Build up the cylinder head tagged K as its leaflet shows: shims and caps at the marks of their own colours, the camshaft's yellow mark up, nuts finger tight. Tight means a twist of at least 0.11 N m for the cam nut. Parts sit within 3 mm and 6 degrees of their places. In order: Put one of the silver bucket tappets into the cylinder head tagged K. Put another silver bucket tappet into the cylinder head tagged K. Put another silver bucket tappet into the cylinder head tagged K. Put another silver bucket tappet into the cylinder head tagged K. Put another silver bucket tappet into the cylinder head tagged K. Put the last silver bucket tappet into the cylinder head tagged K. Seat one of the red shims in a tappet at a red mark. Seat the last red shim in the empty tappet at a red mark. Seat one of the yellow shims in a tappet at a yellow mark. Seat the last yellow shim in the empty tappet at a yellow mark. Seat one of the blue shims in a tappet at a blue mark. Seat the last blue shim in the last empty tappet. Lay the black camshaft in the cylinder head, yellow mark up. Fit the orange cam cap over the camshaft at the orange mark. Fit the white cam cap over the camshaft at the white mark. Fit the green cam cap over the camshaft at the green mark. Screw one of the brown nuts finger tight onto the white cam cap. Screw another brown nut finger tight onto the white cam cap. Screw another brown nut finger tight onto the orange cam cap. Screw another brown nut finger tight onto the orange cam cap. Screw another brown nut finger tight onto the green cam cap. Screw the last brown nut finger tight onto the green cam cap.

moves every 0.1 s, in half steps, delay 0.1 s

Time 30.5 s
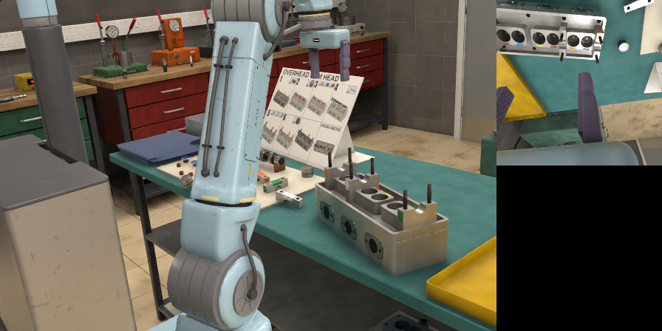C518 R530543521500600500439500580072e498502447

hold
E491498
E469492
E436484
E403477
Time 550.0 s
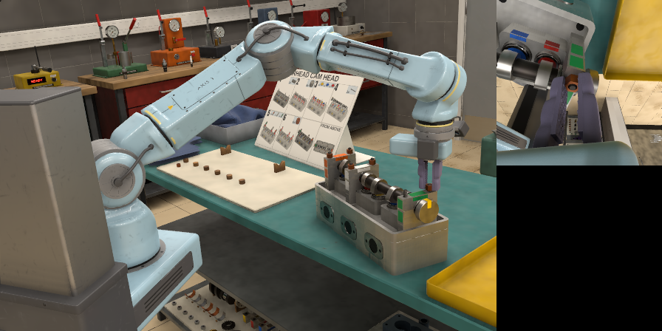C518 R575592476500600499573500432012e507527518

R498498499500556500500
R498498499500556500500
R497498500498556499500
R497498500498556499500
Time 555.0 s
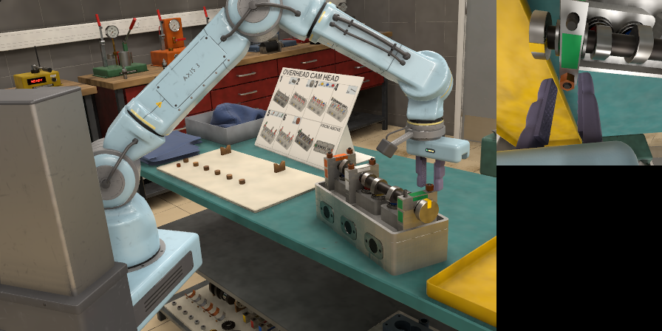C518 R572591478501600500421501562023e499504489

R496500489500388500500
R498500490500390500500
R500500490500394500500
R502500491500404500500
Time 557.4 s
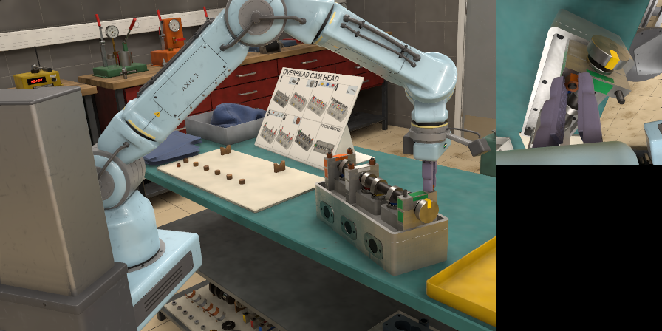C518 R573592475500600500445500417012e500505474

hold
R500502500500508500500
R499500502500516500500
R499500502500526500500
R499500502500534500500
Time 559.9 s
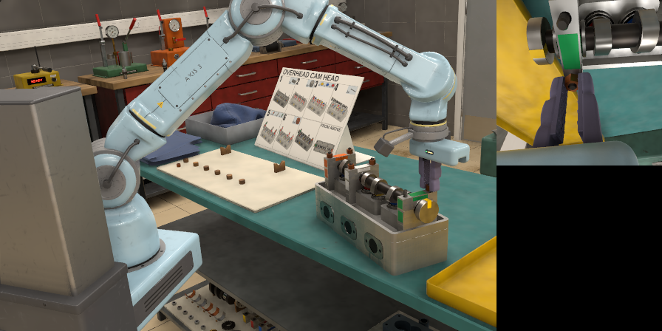C518 R574592478500600500461500592012e501507495

R502500501500554500500
R503500500500556500500
R503500500500554500500
R503500500500554500500
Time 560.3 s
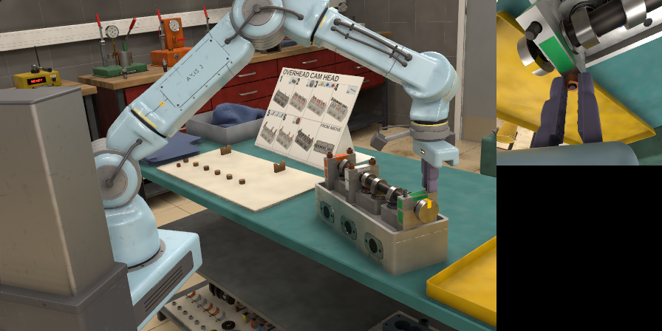C518 R574592478500600500502500600012e502509499

R503500500500556500500
R503500500500556500500
R503500500500554500500
R503500500501554498500
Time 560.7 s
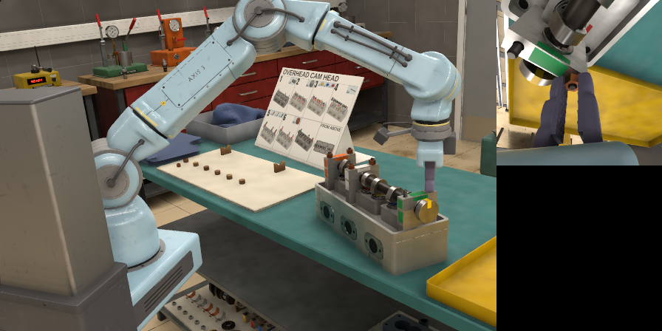C518 R575592478500600500543500590012e503512503

R501500498501554498500
R501500498500554500500
R501500498500556500500e505518522
R501500498500554500500e505518522
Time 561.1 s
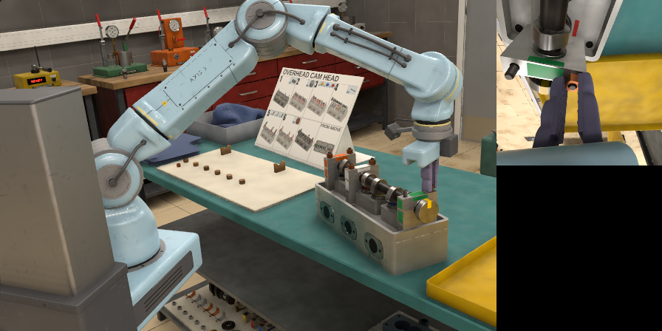C518 R575592477501600500576499565012e504514507

R501500498500554500500e505516519
R501500498500554500500
R501500498500556500500
R500500497500556500500
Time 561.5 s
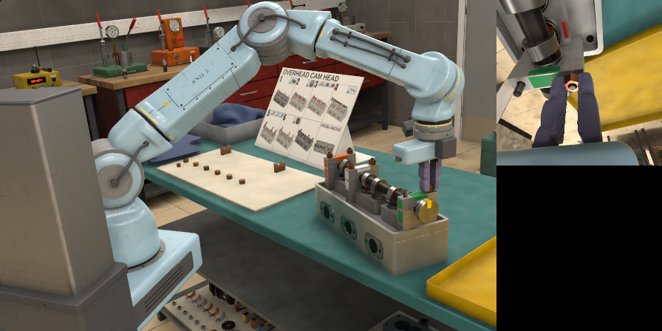C518 R576592477501600500596500529012e505518511

R500500497500554500500
R500500497500554500500
R500500497500554500500
R500500497501556498500
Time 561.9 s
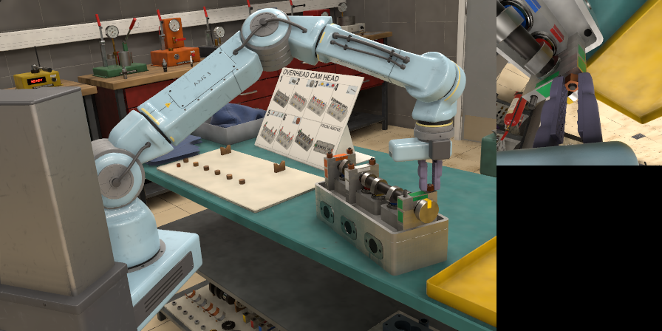C518 R576592476500600499599500488012e506521514

R500500497501556498500
R500500497500554500500
R500498497500554500500
R498498499500556500500e506522518
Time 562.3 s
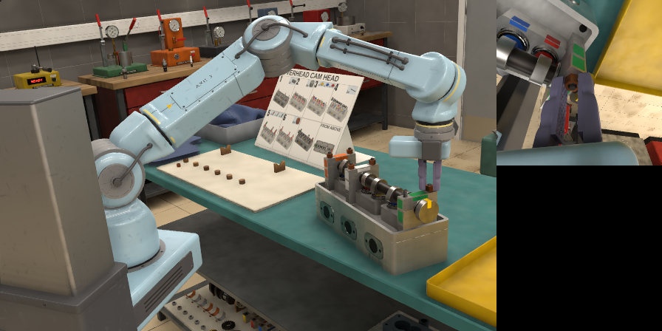C518 R575592476500600499586499448012e507525517

R498498499500556500500e506524518
R498500499501556498500e506522515
R498498499501554498500
R498498499500554500500
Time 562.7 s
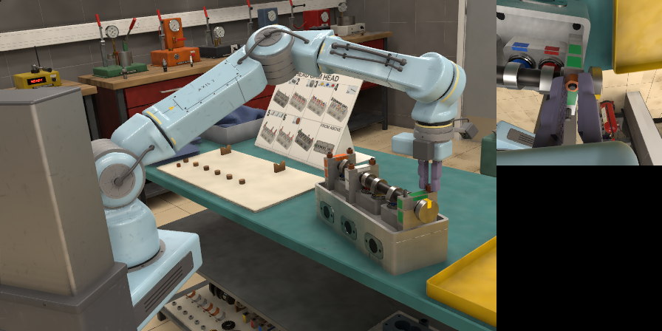C518 R575592475500600500557500418012e508530520

R498498499500556500500
R498500499500556500500
R497500500501556498500
R497498500501554498500
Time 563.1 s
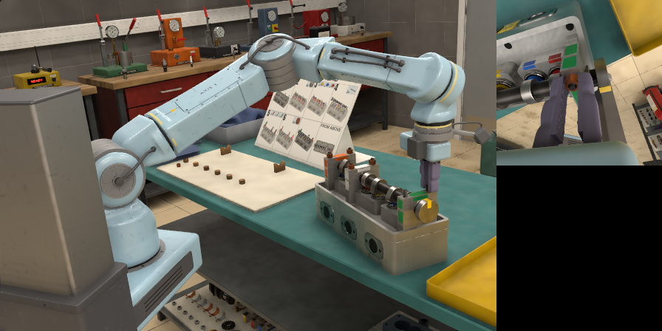C518 R574592475500600500519500402012e509534523

R497498500500554500500
R497498500500554500500
R497498500500556500500
R497498500500556500500e504530514
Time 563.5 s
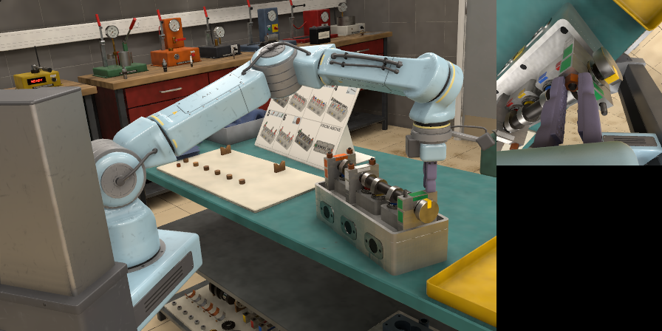C518 R574592475500600500477500403012e509538525

R499498502500548500500
R499498502500540500500
R499498502498528499500
R499498502500520500500
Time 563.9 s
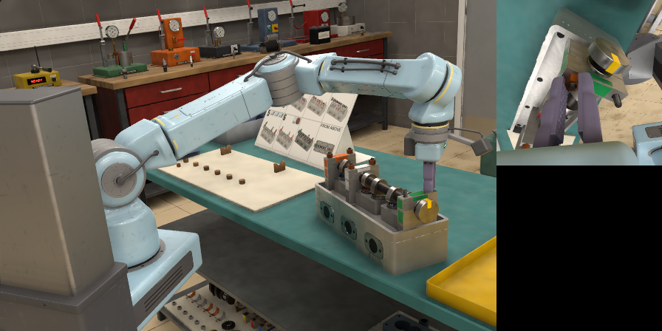C518 R573592475500600500449500414012e510543527

R500498500500510500500
hold
hold
R500498500500500500514
R500498500500500500511
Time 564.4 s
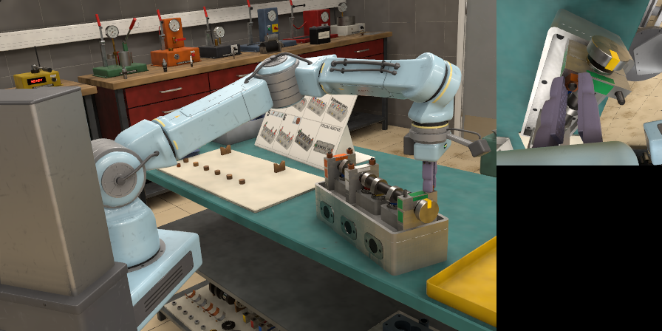C518 R573592475500600500445500416012e510544527

hold
R502500501
hold
R498500499
R497498495501496498500
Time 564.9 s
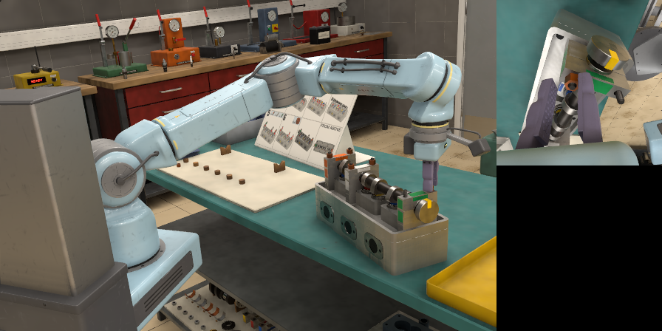C518 R573592475500600499445500416023e510544527

R498498493501482498500
R501498493500464500500
R504500495499442502500
R508500496500424500500
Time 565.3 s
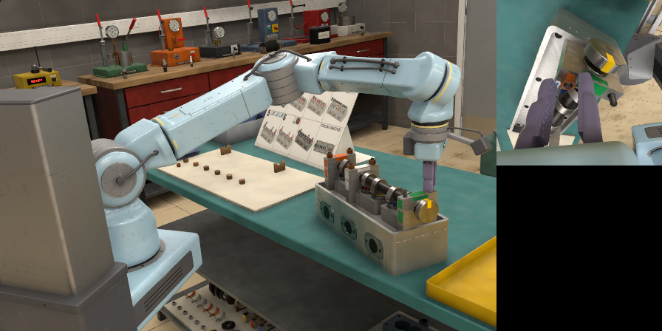C518 R573591474500600500462500408023e510539525

R510500498500406500500
R510498500500394500500e493462476
R510498503500388500500
R510500503500386500500
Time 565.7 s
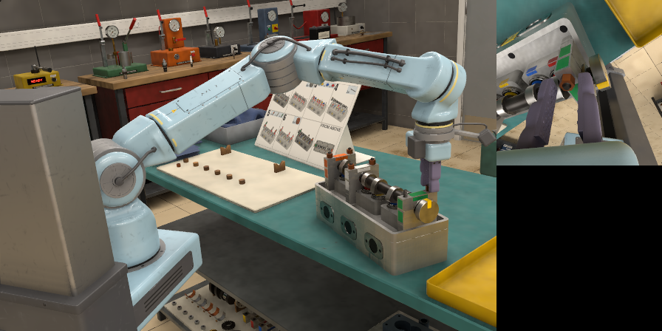C518 R575591474500600500533500405023e509531520

R509498508498386499500
R505498509498390499500
R504500511499390502500
R502500510499386502500
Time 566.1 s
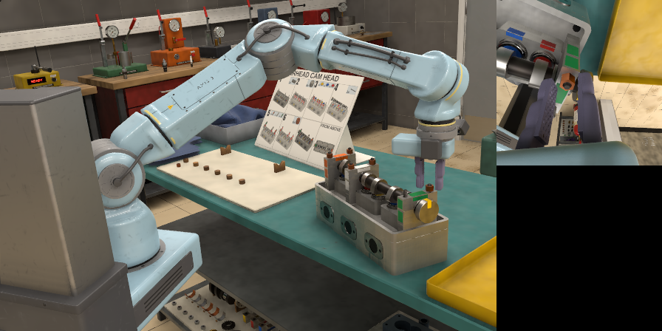C518 R577591476501600500593499463023e507523514

R500500510500388500500e492472475
R498500512500390500500
R497500510499390502500
R495500509499388502500
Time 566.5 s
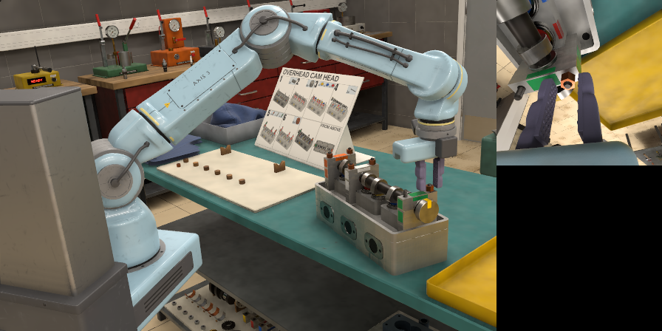C518 R577592478501600500589499545023e505516508

R492500506500388500500
R491500505500388500500
R489498504500386500500
R490498502500388500500
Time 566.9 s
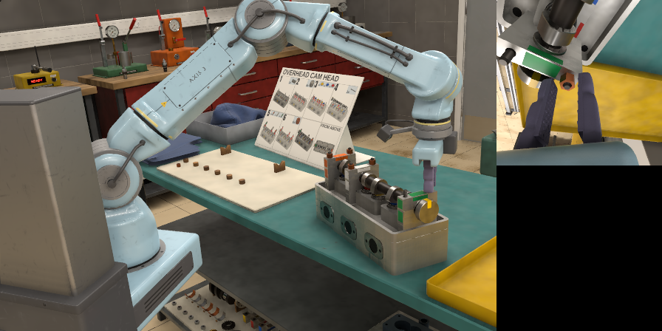C518 R575592479500600500525500597023e502510500

R488500498498388499500
R487500497498386499500
R488500495500386500500e491482467
R492500494500388500500
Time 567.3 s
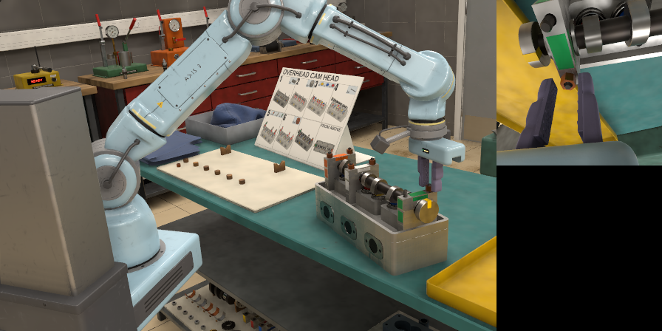C518 R573591479501600500444500583023e500505492

R495500491500390500500
R496498489500388500500
R497498487500388500500
R499500489500390500500
